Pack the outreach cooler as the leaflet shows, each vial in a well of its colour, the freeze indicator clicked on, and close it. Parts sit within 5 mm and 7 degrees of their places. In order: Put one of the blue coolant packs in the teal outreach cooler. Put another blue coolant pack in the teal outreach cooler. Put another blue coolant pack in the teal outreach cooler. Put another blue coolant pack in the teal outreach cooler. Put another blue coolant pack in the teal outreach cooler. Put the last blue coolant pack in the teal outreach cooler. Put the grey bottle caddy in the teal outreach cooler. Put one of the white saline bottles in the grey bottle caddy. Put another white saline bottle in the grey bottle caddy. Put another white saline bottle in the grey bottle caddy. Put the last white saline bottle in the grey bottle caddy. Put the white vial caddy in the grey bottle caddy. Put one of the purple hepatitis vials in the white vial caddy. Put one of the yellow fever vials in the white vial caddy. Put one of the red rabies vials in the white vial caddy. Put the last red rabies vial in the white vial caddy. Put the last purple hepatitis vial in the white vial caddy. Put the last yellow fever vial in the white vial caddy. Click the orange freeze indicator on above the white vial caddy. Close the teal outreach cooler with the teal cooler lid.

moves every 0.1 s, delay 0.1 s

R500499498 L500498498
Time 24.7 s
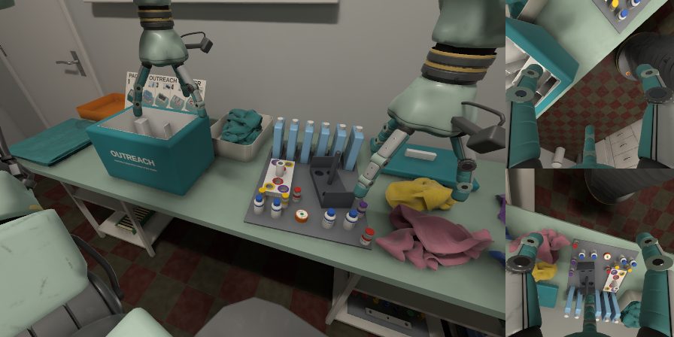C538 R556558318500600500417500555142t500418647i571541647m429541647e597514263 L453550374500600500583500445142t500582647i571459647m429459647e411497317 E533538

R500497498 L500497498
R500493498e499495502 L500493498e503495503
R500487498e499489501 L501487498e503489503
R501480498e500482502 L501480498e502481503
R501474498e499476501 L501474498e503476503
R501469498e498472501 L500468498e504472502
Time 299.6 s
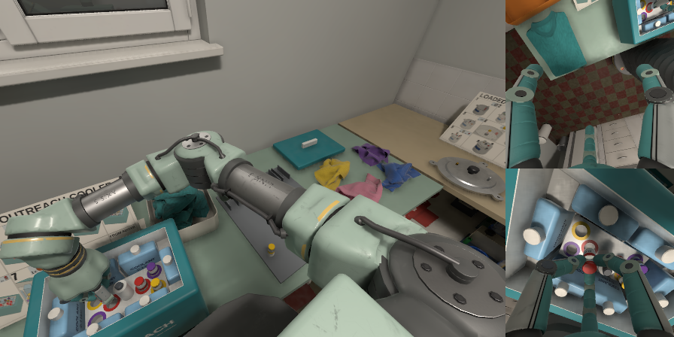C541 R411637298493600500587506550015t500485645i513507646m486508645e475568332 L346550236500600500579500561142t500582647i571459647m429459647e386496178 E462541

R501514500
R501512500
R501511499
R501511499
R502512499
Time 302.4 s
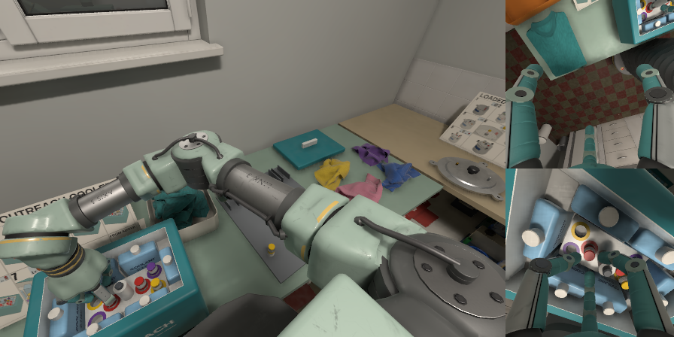C541 R410634298495600500587504550031t500477646i520511647m480511647e475563332 L346550236500600500579500561142t500582647i571459647m429459647e387496177 E462541

R519463512t500499500i501501500m499501500e513479514
R531480521e526491523
R542496529
R547504533
R547507533
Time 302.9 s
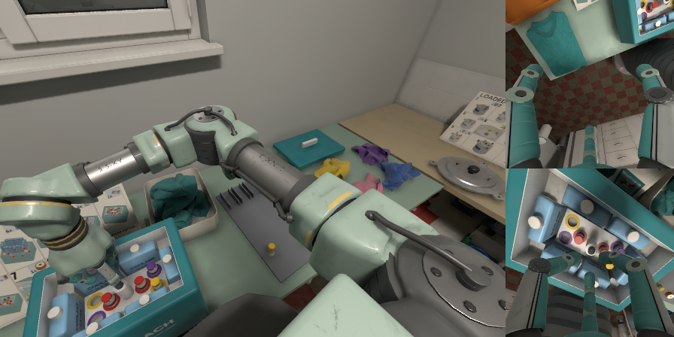C541 R419623304495600500587504550033t500476646i521512647m479512647e482557339 L346549236500600500579500561142t500582647i571459647m429459647e387496178 E462541

R540505527500500499500
R533503522
R526501517
R524500515
R529499519
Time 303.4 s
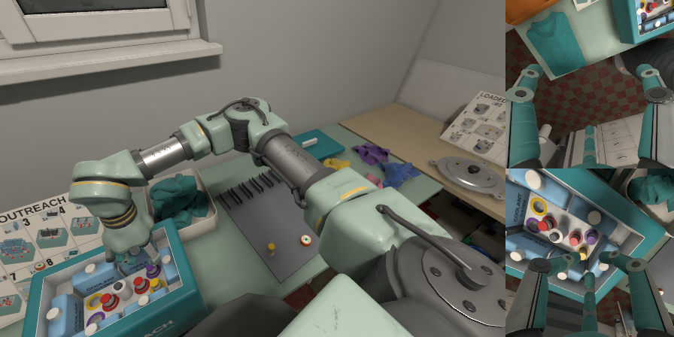C541 R435625315496600500587504550033t500476646i521512647m479512647e500558349 L346549235500600500579500561142t500582647i571459647m429459647e386496177 E462541

R538498526
R549498534500499499500
R556498539
R560500542
R560503542
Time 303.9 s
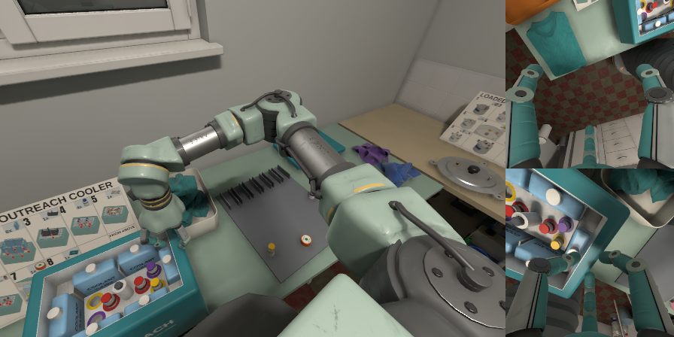C541 R450625326496600500586503550033t500476646i521512647m479512647e516556355 L346549236500600500579500561142t500582647i571459647m429459647e387496177 E462541

R559507542
R559511541
R559513541500500499500
R559515541
R559515541
